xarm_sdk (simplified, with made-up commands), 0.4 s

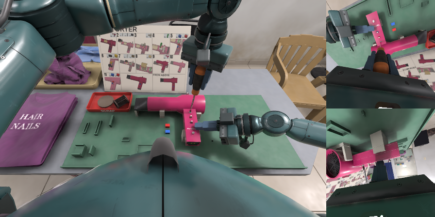R 354 -124 93, 24 86 -46, -96 27 0, 0. L 427 -106 229, 0 0 -100, 54 84 0, 29. Base. Head 0 52. Camera 104 0 508, 62 0 -78, 0 -100 0
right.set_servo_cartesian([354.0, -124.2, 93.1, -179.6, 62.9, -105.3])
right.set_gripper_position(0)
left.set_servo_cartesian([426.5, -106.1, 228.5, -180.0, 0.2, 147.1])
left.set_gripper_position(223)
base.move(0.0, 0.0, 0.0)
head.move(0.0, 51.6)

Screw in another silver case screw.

right.set_servo_cartesian([353.8, -124.9, 89.8, -180.0, 62.4, -105.6])
left.set_servo_cartesian([424.2, -108.9, 226.4, -180.3, 0.1, 92.1])
left.set_gripper_position(0)
